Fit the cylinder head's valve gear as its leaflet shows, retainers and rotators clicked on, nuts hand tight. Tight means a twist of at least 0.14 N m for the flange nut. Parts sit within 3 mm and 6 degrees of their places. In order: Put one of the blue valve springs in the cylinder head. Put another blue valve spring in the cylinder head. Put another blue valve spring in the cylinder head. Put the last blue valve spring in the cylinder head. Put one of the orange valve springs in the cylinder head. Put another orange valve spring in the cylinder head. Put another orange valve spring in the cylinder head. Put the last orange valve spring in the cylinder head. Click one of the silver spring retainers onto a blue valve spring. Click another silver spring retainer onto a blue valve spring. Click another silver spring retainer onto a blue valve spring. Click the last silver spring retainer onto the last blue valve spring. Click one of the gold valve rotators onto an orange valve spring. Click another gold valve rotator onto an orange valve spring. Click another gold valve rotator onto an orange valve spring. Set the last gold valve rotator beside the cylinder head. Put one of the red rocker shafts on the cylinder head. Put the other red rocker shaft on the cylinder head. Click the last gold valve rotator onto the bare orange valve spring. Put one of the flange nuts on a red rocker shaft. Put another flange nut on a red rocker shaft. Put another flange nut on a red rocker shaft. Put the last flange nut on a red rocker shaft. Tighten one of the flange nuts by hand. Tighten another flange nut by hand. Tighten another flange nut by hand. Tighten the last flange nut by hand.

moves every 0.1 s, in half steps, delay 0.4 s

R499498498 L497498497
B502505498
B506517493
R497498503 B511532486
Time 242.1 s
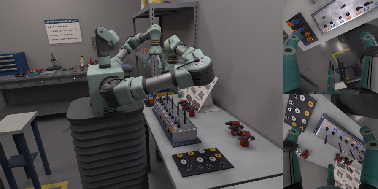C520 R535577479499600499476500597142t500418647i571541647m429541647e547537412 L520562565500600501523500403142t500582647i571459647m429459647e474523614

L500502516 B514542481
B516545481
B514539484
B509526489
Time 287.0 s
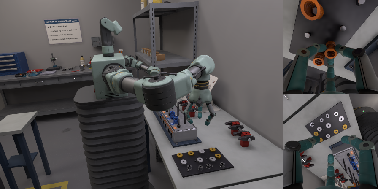C520 R555596428500600499436501577059t500462646i532519646m468519646e506544377 L522643615499600500593501464024t500520646i518490646m482490646e465562652

L499418496500508497500i481510489m520511488
L498396486500510500500t500485493i481511489
L501394457500512500500
L501406426500512500500
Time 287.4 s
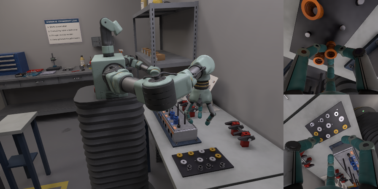C520 R555596428500600499436501577059t500462646i532519646m468519646e506544377 L522640615500600501593501464023t500519646i517490645m483490646e464561652

L504422400500512500500
L505436391500512503500
L507444387500512503500
L507452384500512500500
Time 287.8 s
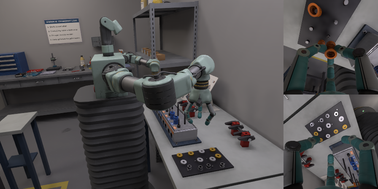C520 R555596428500600499436501577059t500462646i532519646m468519646e506543377 L522622609501600501590500457023t500519646i517491645m483490646e466554652

L509460380500512500500
L509470374500512500500
L514480373498512501500
L518488372497512500500
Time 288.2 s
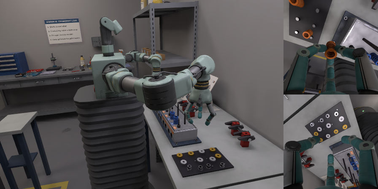C520 R555596428500600499436501577059t500462646i532519646m468519646e506543377 L524612589500600501587501451023t500519646i517491645m483490646e483551646

L518494372498512501500
L518496372500512500500
L518496372500512500500
L519496374499512498500
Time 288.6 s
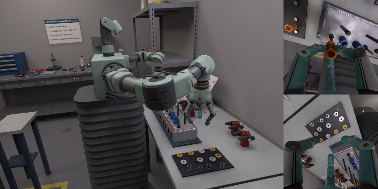C520 R555596428500600499436501577059t500462646i532519646m468519646e506543377 L527608566500600501583501444023t500519646i517491645m483490646e503550633

L519498377499512498500i480510489m519513488
L518500378499512498500
L515500378499512498500
L516498377499512498500
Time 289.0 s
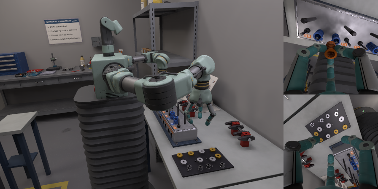C520 R555596428500600499436500577059t500462646i532519646m468519646e506543377 L531608543499600501579501438023t500519646i517491645m484490646e521551612

L518498375499512498500
L519498374499512498500
L519498374499512498500
L522496374499512498500
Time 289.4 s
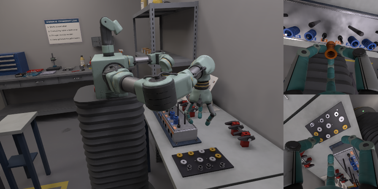C520 R555596428500600499436501577059t500462646i532519646m468519646e506543377 L534608521500600501574501433023t500519646i517490645m483491646e531551590

L525498377499512498500
L527498383497512500500
L522500405497510500500
L516502435499506498500
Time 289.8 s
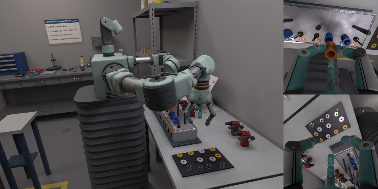C520 R555596428500600499436500577059t500462646i532519646m468519646e506543377 L539608497500600501569501427023t500519646i517490645m483491646e535549567

L507500468499504498500
L502498490i482511489m520511488
hold
hold
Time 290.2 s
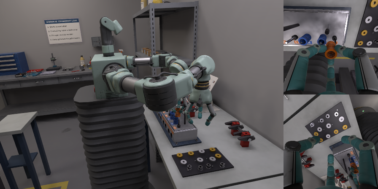C520 R555596427500600499436500577059t500462646i532519646m468519646e507543377 L543609479499600501564501423023t500519646i517490645m483491646e534548549

hold
hold
hold
hold
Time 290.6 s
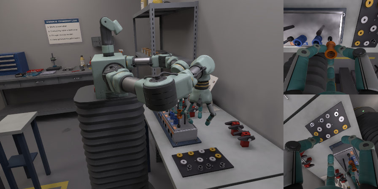C520 R555596428500600499436501577059t500462646i532519646m468519646e507543377 L544609478500600501563501422023t500519646i517490645m483490646e533548547

L495498504
hold
hold
hold
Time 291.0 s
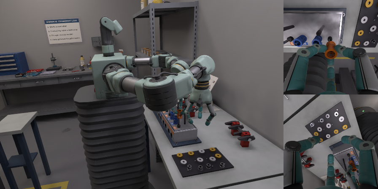C520 R555596428500600499436500577059t500462646i532519646m468519646e507543377 L544609477500600501563500422023t500519646i517490645m483490646e533548547

L497516503
Re504500502 L495536504e500534497
L494560505e499552498
L497568505
L498562504
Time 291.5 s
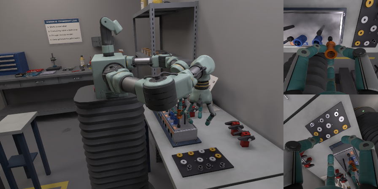C520 R555596428500600499436500577059t500462646i532519646m468519646e507543377 L544609478500600501563500422023t500519646i517490645m483490646e534548548

L498544504t500489495i486509492m515509491
L497522503t500496499i495503498m505503498
L497512503t500501500i501500500m499500500
Lt500502500i502499500m498499500
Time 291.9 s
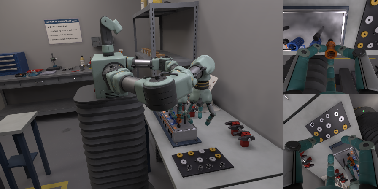C520 R555596428500600499436500577059t500462646i532519646m468519646e507543377 L544620478500600501563501422023t500519646i517490645m483490646e533557548

Lt500503500i502498500m498498500
Lt500504500i503498500m497498500
Lt500505500i505497500m495497500
Lt500504500
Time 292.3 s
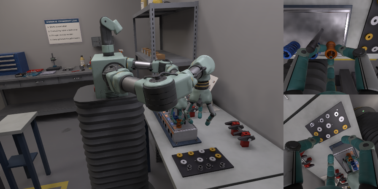C520 R555596428500600499436500577059t500462646i532519646m468519646e507543377 L544625478500600501563501422026t500521646i518490646m482490646e533560548

L496496501t500503500
L497480503i502499501m498499501
L495458504
L494430518
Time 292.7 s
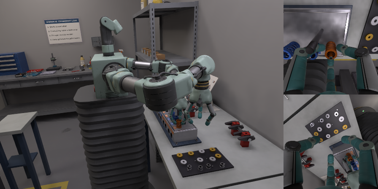C520 R555596428500600499436500577059t500462646i532519646m468519646e507543377 L544625478500600501563500422035t500526646i522487646m478487646e533560548

L488416536
L483430567
L476458596
L473484617e502500611
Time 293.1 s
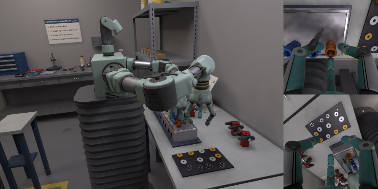C520 R555596428500600499436500577059t500462646i532519646m468519646e507543377 L544621478500600501563500422041t500528646i525486647m475486647e534556549

L474494624e498506616
L472498625e490508618
L472498628e483500619
L473496630e474498624
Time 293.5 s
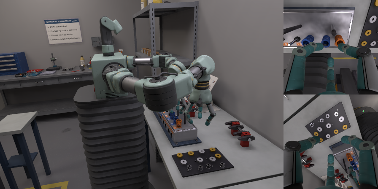C520 R555596428500600499436500577059t500462646i532519646m468519646e507543377 L541610491500600500563500422041t500528646i525486647m475486647e535549564

L474498631e465496626
L476498630e457498623
L477498629e448498619
L476500627
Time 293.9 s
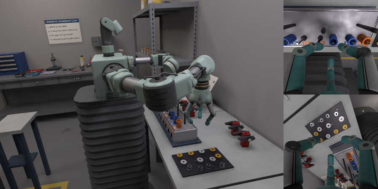C520 R555596428500600499436500577059t500462646i532519646m468519646e506544377 L536610513501600500563500422041t500528646i525486647m475486647e532550587

L475500628
L475500628
L476500630
L475500628
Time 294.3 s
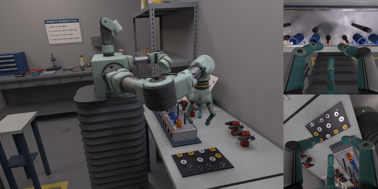C520 R555596428500600499436500577059t500462646i532519646m468519646e506544377 L532610536500600500563500423041t500528646i525486647m475486647e523550609

L472502628
L469508625
L466516625
L465526623
